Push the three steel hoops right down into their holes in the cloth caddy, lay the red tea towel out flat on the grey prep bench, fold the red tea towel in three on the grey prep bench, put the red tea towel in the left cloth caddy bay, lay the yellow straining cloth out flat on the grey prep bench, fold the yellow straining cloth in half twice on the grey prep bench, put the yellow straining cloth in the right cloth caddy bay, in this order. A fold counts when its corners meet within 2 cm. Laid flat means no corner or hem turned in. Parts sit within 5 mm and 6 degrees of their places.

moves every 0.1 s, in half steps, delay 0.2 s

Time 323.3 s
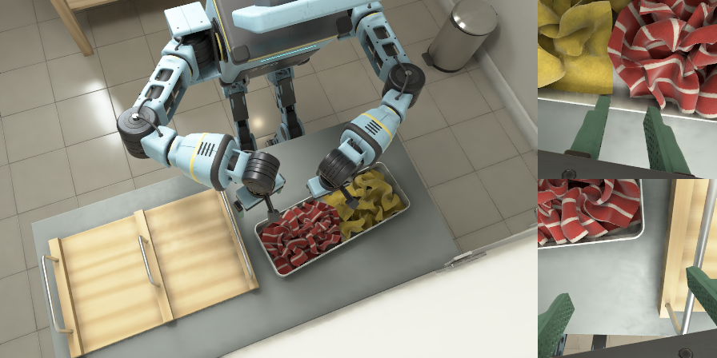C569 R508762330500600500419500442110e437720359 L554785343500600500409500457034e602732403

L498508499500498500500
hold
hold
L499514504500500500503
L500528506
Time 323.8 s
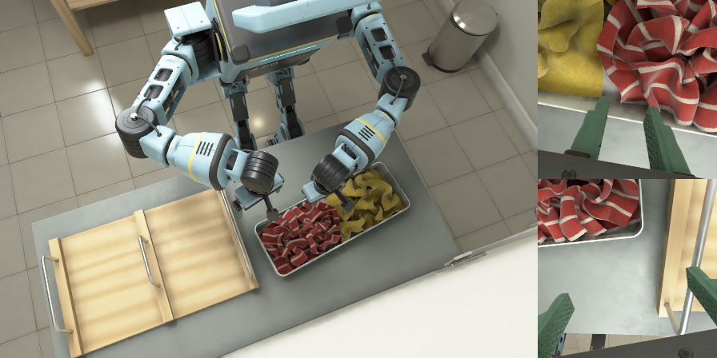C569 R507762330500600500419500441110e437720359 L552790342500600500412500453034e600733402

L500536504500500500496
L500536500
L500530500
L500524500
R499500502 L500520500
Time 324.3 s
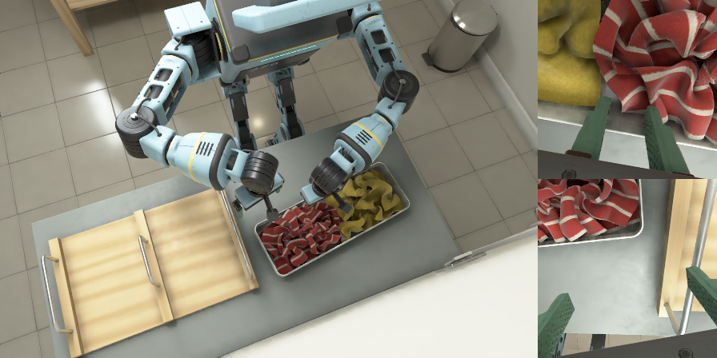C569 R507762330500600500419500441110e437720359 L552797343500600500412500453033e601737402

L502516501
L502512501
L502508501
L500504500
hold
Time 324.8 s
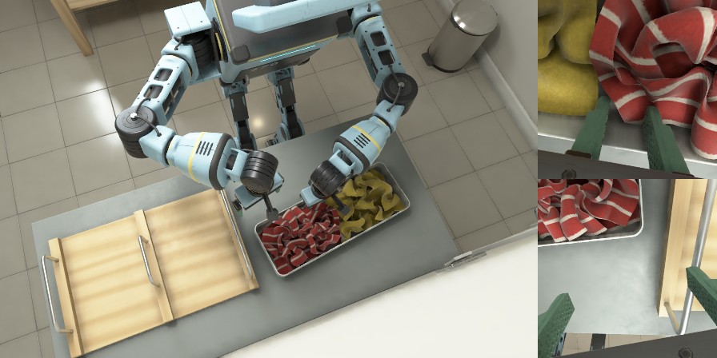C569 R507762331500600500419500441110e437720359 L552802343500600500412500453033e601740402

hold
L500504500500500500495
hold
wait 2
L502504501501500498495
hold
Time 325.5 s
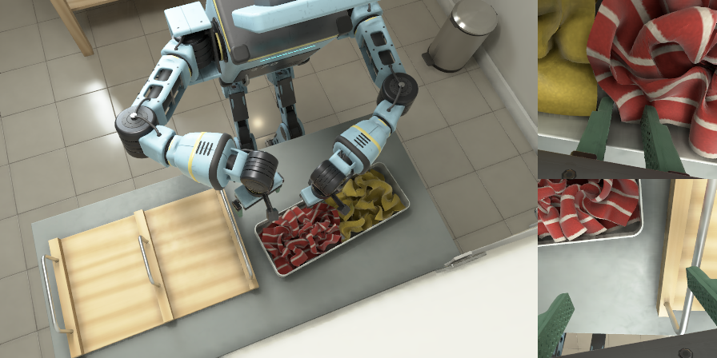C569 R507762331500600500419500441110e437720359 L552802343499600500412499453028e601740402

hold
hold
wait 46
L500504500500500500495
hold
hold
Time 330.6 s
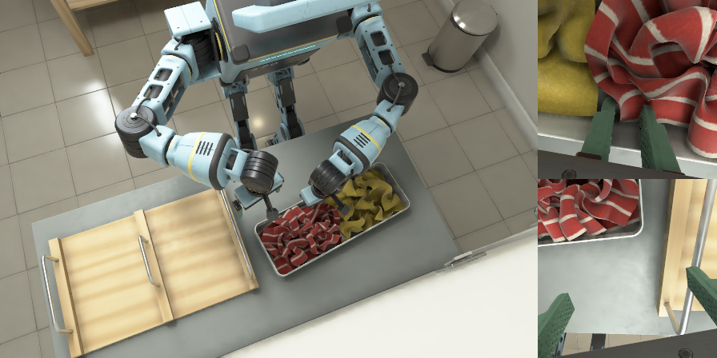C569 R507762331500600500419500441110e437720359 L552802343500600500412500453023e601740402

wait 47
L503504499501500498494
hold
hold
L500504500
L500504500502500501497
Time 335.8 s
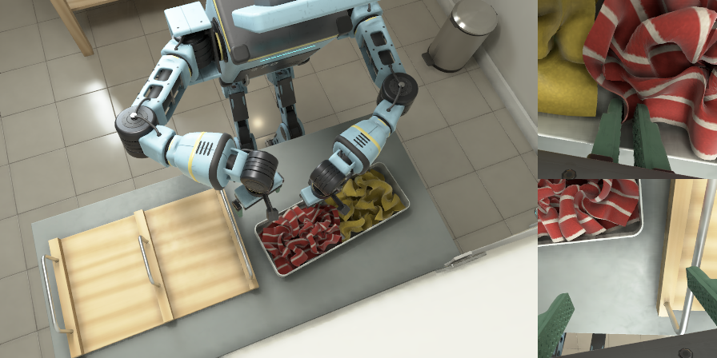C569 R507762331500600500419500441110e437720359 L552802343500600500412500453012e601740402

L502504501502500501497
L502504501500500500497
hold
L500504500501500498506
L500504500501500498495
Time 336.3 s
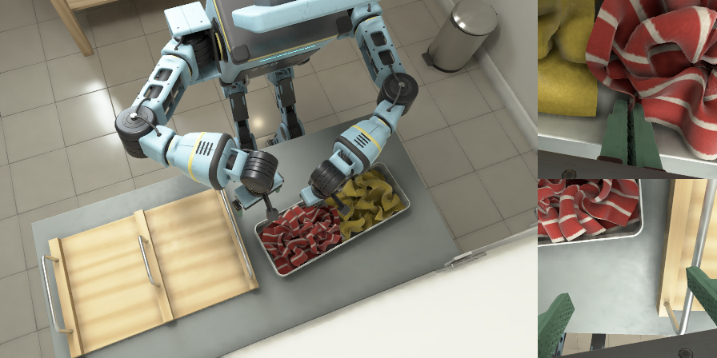C569 R507762331500600500419500441110e437720359 L552802343500600500412499453003e601740402

L500504500500500500497
hold
L502504501502500501504
hold
L500504500501500498495
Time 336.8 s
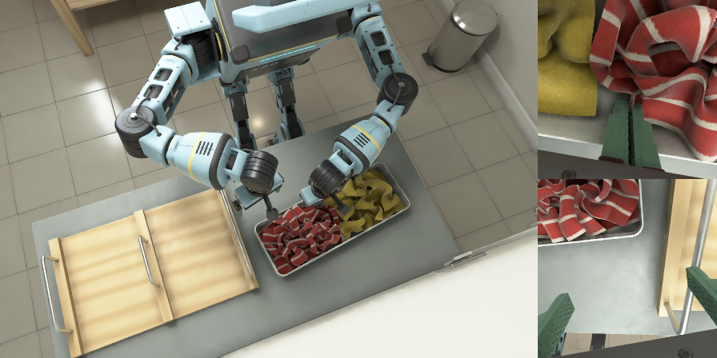C569 R507762331500600500419500441110e437720359 L552802343500600500411500453002e601740402

hold
hold
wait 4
L503490499
L503476499
L503464499e501474503
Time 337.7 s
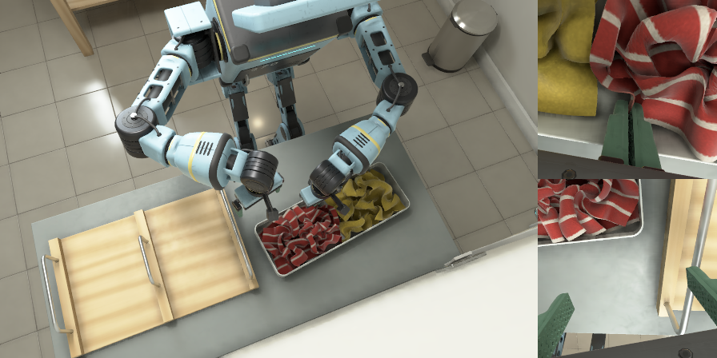C569 R507762331500600500419500441110e437720359 L552802343500600500411500453002e601740402

L501458498
R500500500 L500452500
L500452504
L503452510
L503458514500502500500
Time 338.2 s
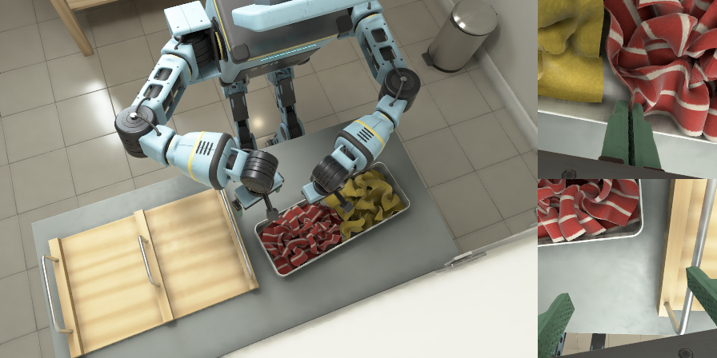C569 R507762331500600500419500441110e437720359 L552793342500600500412500453002e601735402

L506458517500506500500
L509458523500508500500
L512460526502506501500e525474514
L512458526502506501500
L512460524500508500500
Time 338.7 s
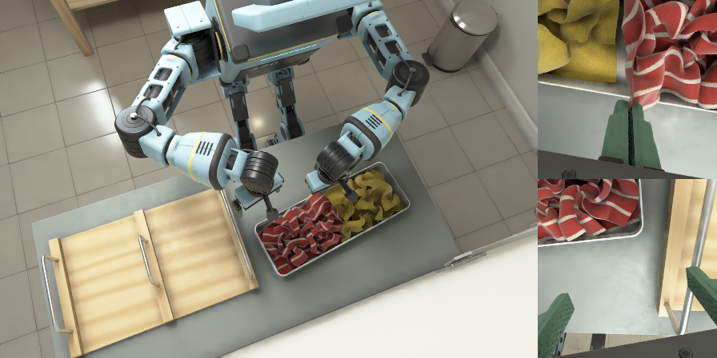C569 R507762330500600500419500441110e437720359 L554780347500600500410500457002e605729404

L512462526500508500500
L513464527500508500500
L513466527502506501500
L517470528502506501500
L523472530500506500500
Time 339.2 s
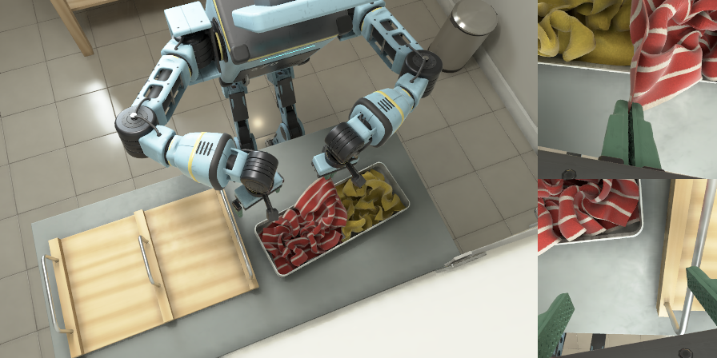C569 R507762330500600500419500441110e437720359 L557770353500600500407500462002e612723408

L525476535500506500500
L526480538e532484523
L525480535500504500500
L524480533500506500500
L525484535503506499500
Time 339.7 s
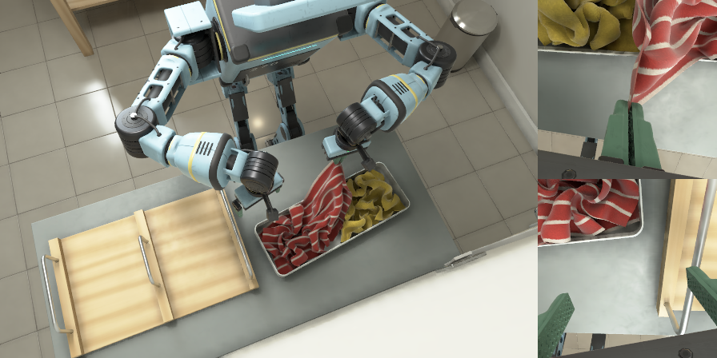C569 R507762330500600500419500441110e437720359 L563762363500600500406500467002e620719414

L524482533503506499500
L519484529
L514486525500502500500
L508492514
hold
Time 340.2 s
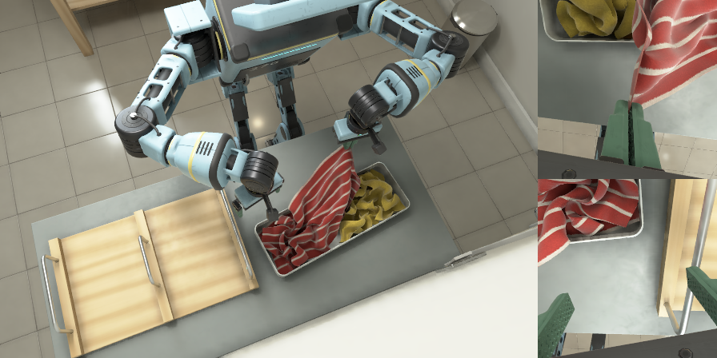C569 R507762330500600500419500441110e437720359 L569757372500600500404500472002e628717420

hold
hold
hold
hold
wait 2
L508502507
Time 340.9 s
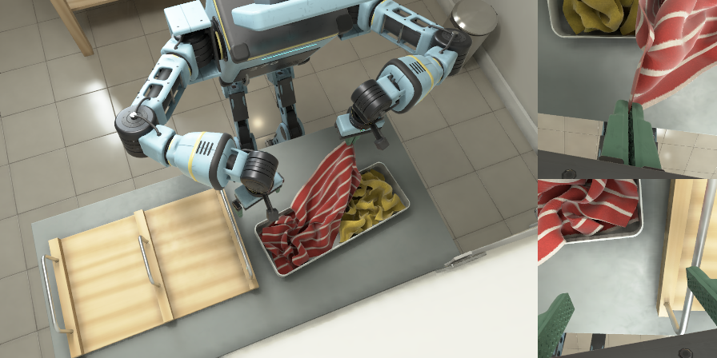C569 R507762330500600500419500441110e437720359 L570756373500600500404500472002e629717421

L517506513
L524508522500498500500
L530510529
L534510534500496500500
L533512538e535504537
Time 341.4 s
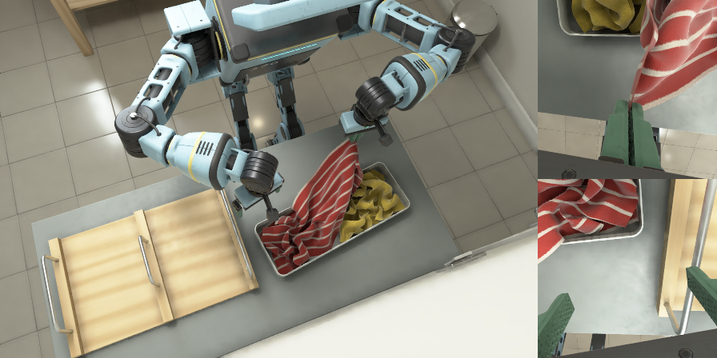C569 R507762330500600500419500441110e437720359 L574757377500600500404500471002e632718423

L532510540502498501500
L531508537502496501500
L531508536500496500500
L534508534
L534508534500498500500
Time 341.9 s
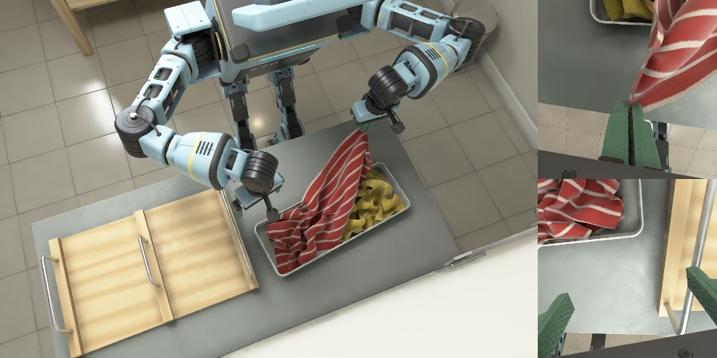C569 R507762330500600500419500441110e437720359 L583760387500600500405500468002e641720433

L533508536502496501500
L533508536503496499500
L534508534501496498500
L528508528
L520506520
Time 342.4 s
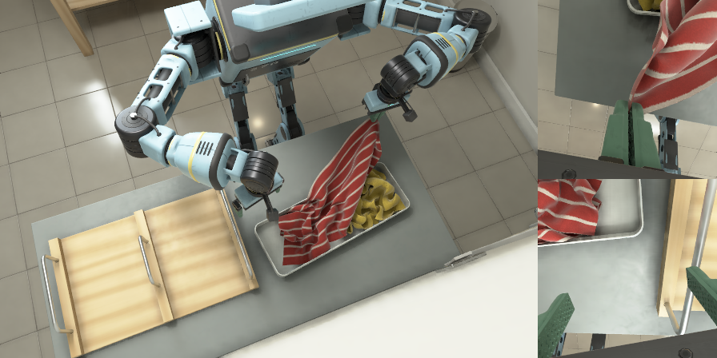C569 R507762330500600500419500441110e437720359 L592762397500600500406500465002e649723444

L511504511
hold
hold
hold
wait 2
R506498507 L503498508
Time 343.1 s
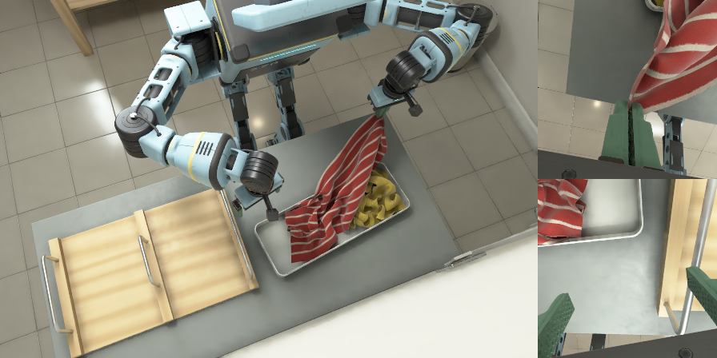C569 R507762330500600500419500441110e437720359 L596764400500600500406500465002e652725450

R511498515500502500500 L508498518
R518496526 L513498528e511494532
R522494532500502500500 L516500536
R524494537 L517500541
R525494540500502500500 L514500542
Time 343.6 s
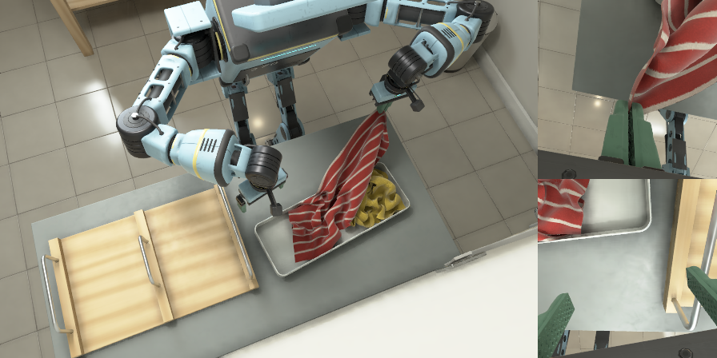C569 R510762334500600500419500442110e438719359 L598763405500600500406500465002e654724454

R527494536 L514498542
R528494532500502500500 L515498540
R528496532 L515498538
R528496532502502501500 L517498539
R526496533503504499500 L517500541
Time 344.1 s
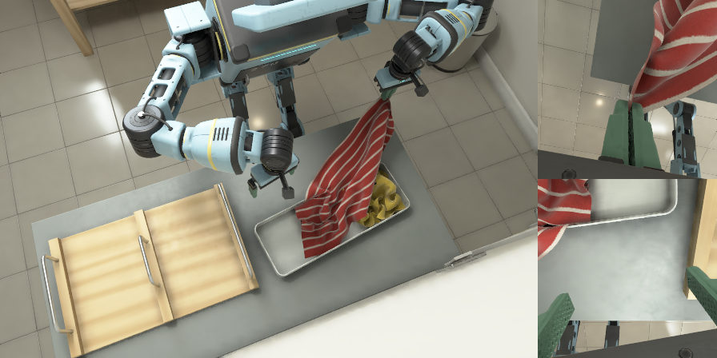C569 R517760344500600499417499444110e442718358 L602763416500600500406500465002e657726465

R523496535 L515502540
R517498528500502500500 L511502534
R514500520e510488502 L508502524
R507500509 L506502513
hold
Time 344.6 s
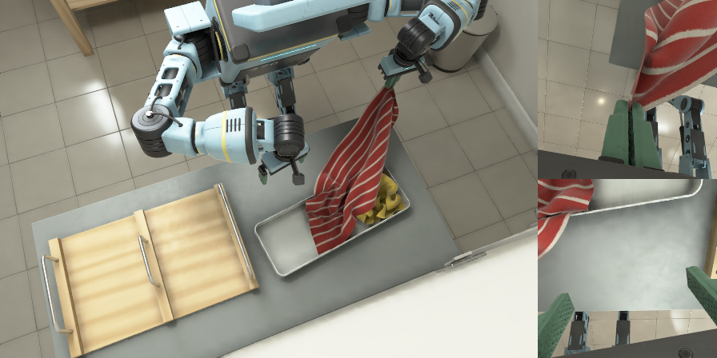C569 R523759353500600500416500446110e447716358 L606763426500600500406500465002e659728477

hold
hold
hold
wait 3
R503502503 L506500507500498500500
R507502509 L514500514500496500500
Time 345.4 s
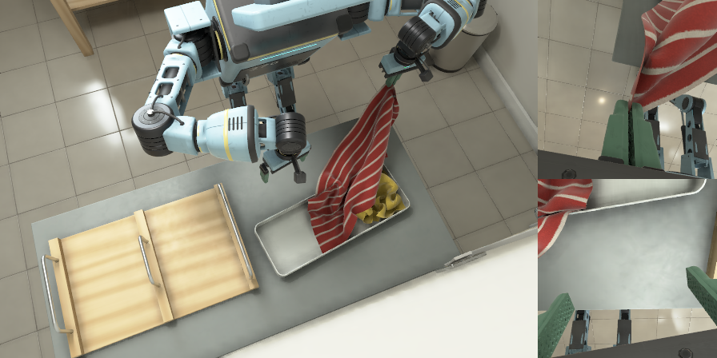C569 R524759353500600500416500446110e448715358 L606764427500600500406500465002e659728479

R511502517 L520504525500494500500
R515502523 L525508531500492500500
R517504524 L528508534500492500500
R515504523 L530506533500492500500
R513504522 L531506531500492500500
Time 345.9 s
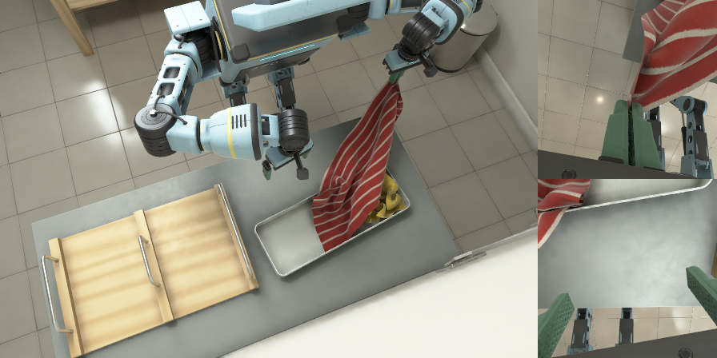C569 R526760356500600500416500446110e450715358 L610764431500600500408500461002e660731487

R515504523 L528506532500494500500
R516504521 L528508532500494500500
R517504522 L529510530503492499500
R517504522 L526510532503492499500
R518504520 L525508531500492500500
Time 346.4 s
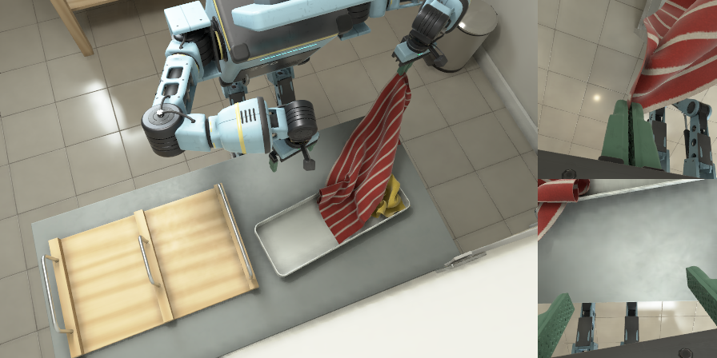C569 R530761362500600500416500446110e454714358 L618766441500600499411500454002e658735503

R515504516 L520504527500494500500
R510502512 L516502519500496500500
L509502510e495512513
R502500501e501494503
hold
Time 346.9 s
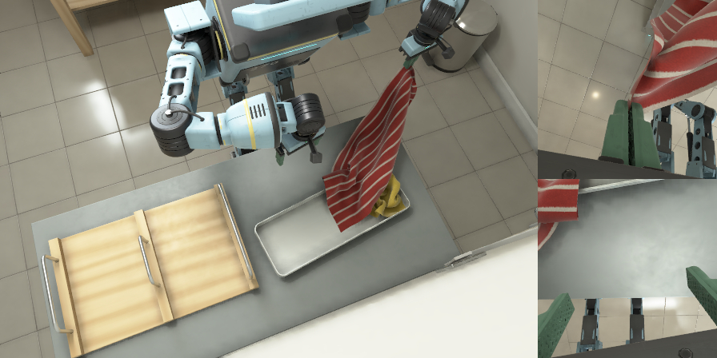C569 R535762367500600500416500446110e458714358 L624768448500600500414500449002e654739514

hold
hold
hold
hold
hold
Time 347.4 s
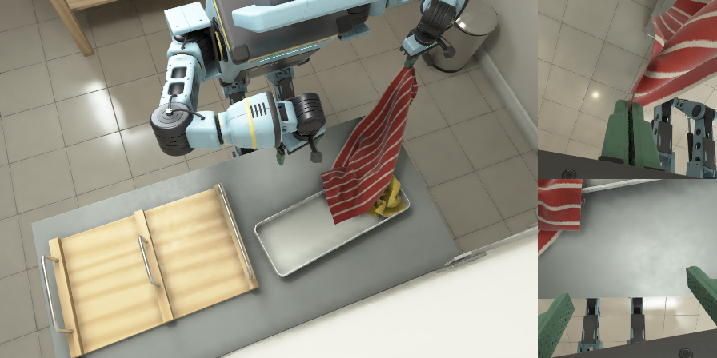C569 R535762367500600500416500446110e459713358 L625768448500600500414500449002e654740515

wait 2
R503504497501508498497
R505508493503516499490
R507512488507524498500
R509514486507532498494
R510516485507536498500
R510518485508536497493
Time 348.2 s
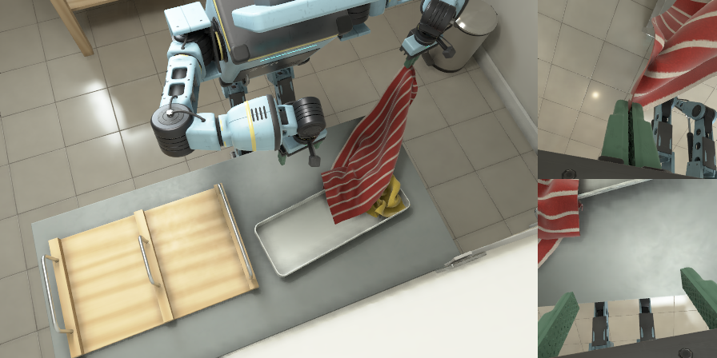C569 R536763366501600503411502455100e459714357 L625768448500600500414500449002e654740515

R508518484510534497500
R509516482509534499494
R511516483507536498500
R510516485508536497493e496504499
R509514486508534497500 Le500502500
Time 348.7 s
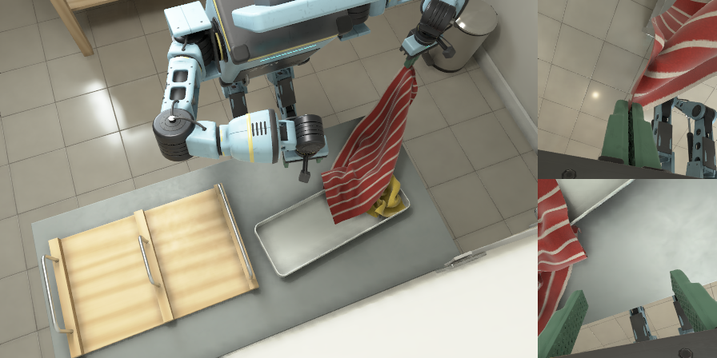C569 R538768362504599510401506487081e459718356 L625768448500600500414500449002e654740515

R510514485508534497494
R510518485509534499500
R512512485507536498493
R510518485507536498500e496504499
R510516485508534497493
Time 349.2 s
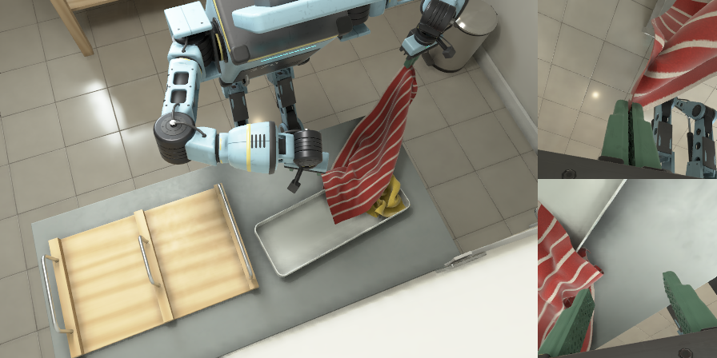C569 R541772357511598515403508521068e458721356 L625768448500600500414500449002e654740515

R511516483508534497500
R511518483507536498494
R511514483508536497500
R510514485508534497493
R511516483508534497500
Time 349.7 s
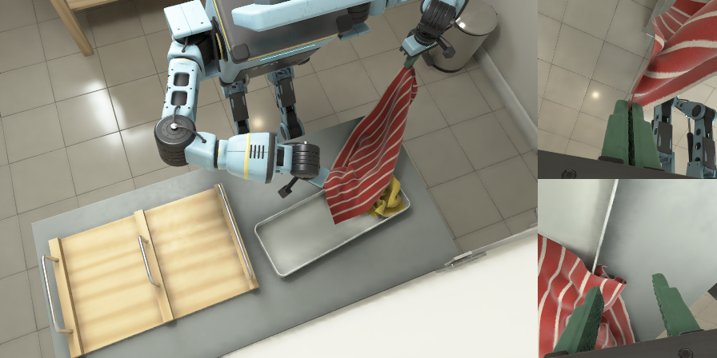C569 R544777353518597517415506553048e458723355 L625768448500600500414500449002e653739515

R511516483509534499494
R511516483509536499500
R511514483507534498494
R510520485505530498500e498504499
R509528486505524498500
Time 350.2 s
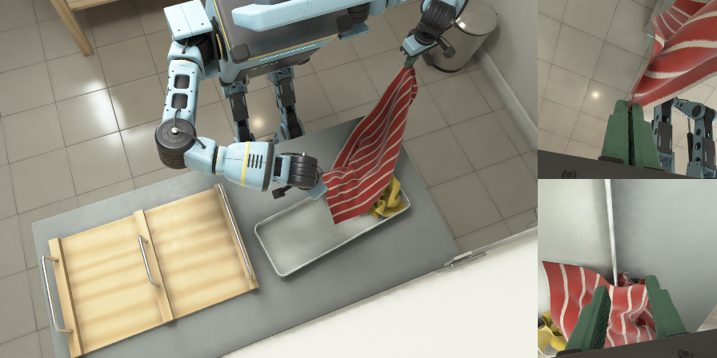C569 R547781349525595518435503576035e458726355 L625768448500600500414500449002e653739515

R508532495
R506530500501504498500
R504520501
hold
hold
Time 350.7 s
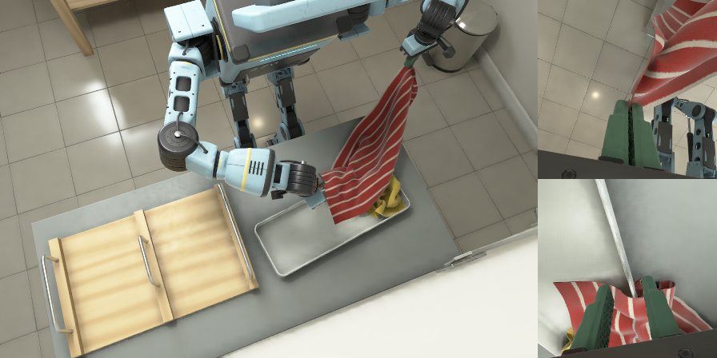C569 R550788346530594516452500588029e458729354 L625768448500600500414500449002e654739515

R504512501500500500503
R506524502500500500497
R506530502
R506528502500500500492
R506528502
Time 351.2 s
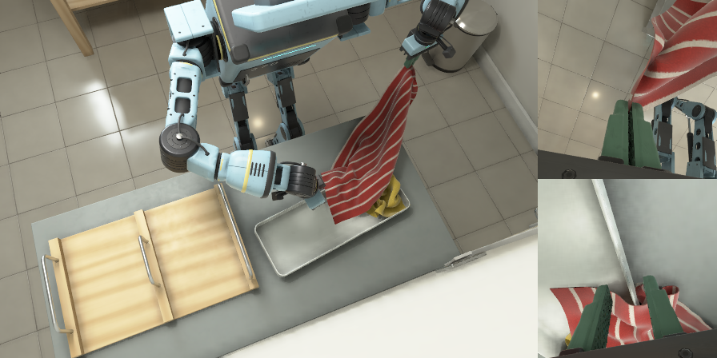C569 R550792346530594516453500588032e459731354 L625768448500600500414500449002e654739515

R504526501
R502518501
hold
hold
R500498500500500500488
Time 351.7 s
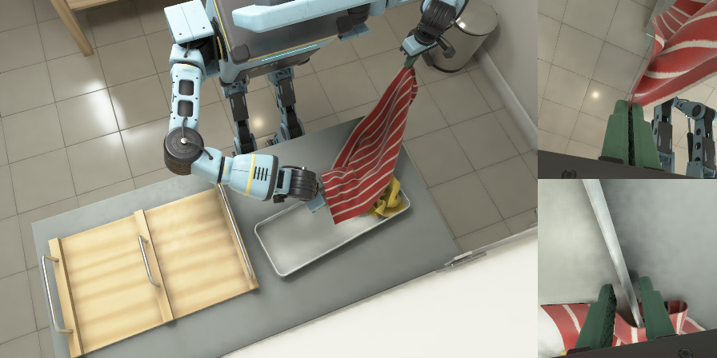C569 R552799346530594516453500588024e460735354 L625768448500600500414500449002e654739515

hold
hold
hold
R500500500500500500488
hold
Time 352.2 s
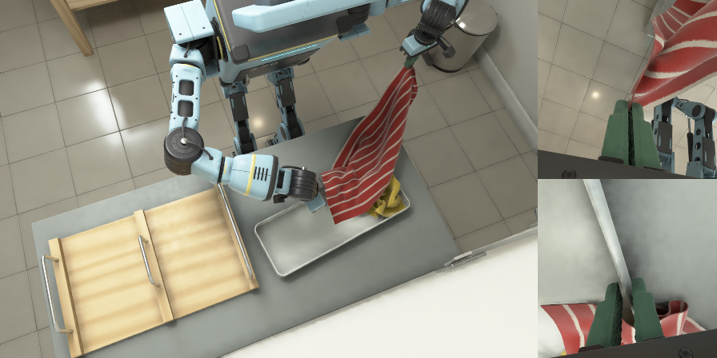C569 R552798346530594516453500588012e460735354 L625768448500600500414500449002e654739515

hold
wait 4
R501502498
R502502494
R503502493
R502502494
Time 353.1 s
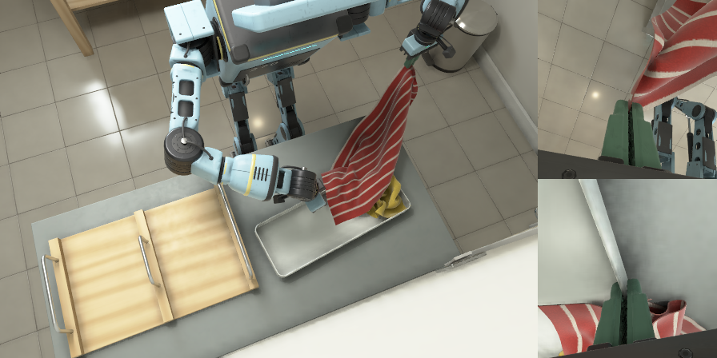C569 R552798346530594516452500588003e460735354 L625768448500600500414500449002e654739515

R501502496
hold
hold
hold
hold
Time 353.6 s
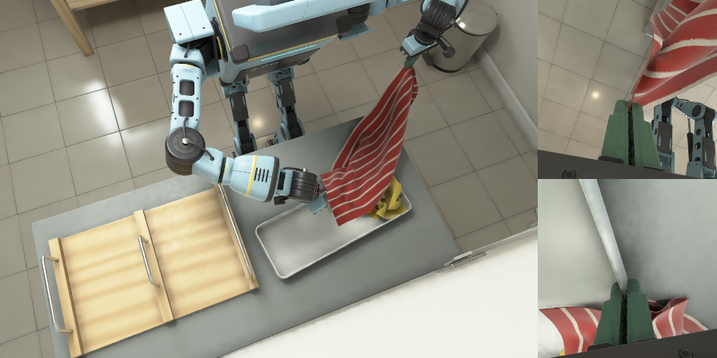C569 R552798345530594516452500588003e461735354 L625768448500600500414500449002e654739515

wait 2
R503502493
R506504485500502500500
R511504476500504500500
R514506469500504500500
R515506465500506500500
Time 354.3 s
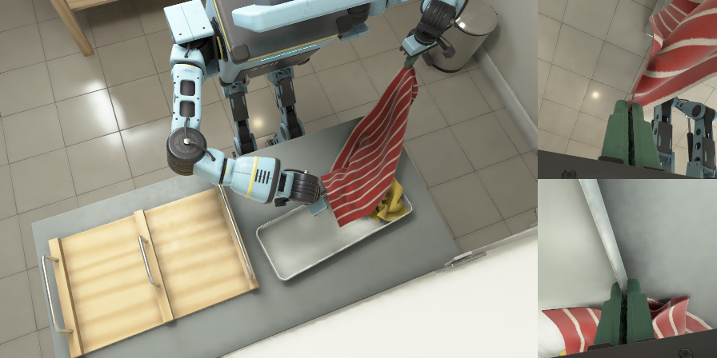C569 R553798343530594516453500588003e462735354 L625768448500600500414500449002e654739515

R515506465e525500501
R515506467500504500500
R514506469500506500500
R515506467
R515506465498506499500
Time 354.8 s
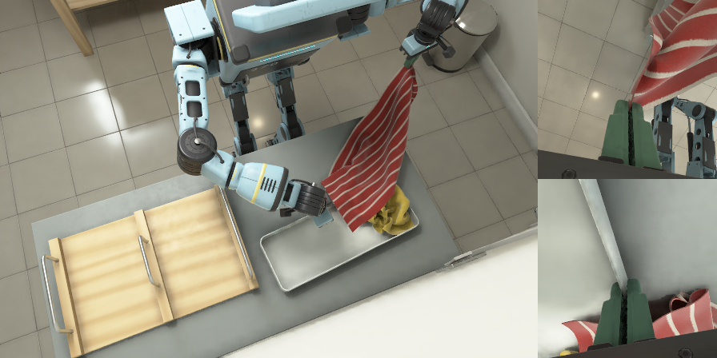C569 R557798335531594515456500590003e468736354 L625768449500600500414500449002e654740515

R515506465
R515504465500504500500
R515504465500506500500
R515502465
R517502466500504500500
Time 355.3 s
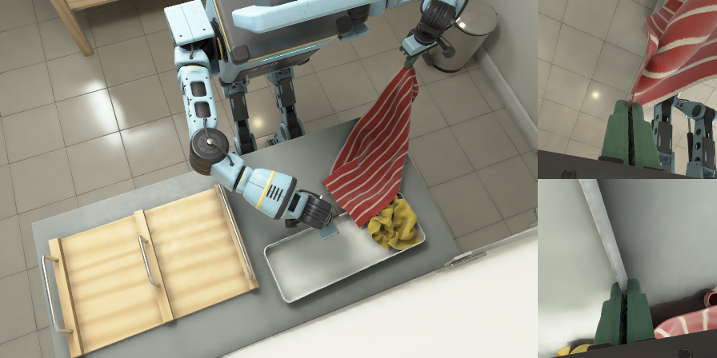C569 R561798326532594514460500592003e475738355 L625768448500600500414500449002e654740515

R517502468500506500500
R514502475
R508502484
R505502491
hold
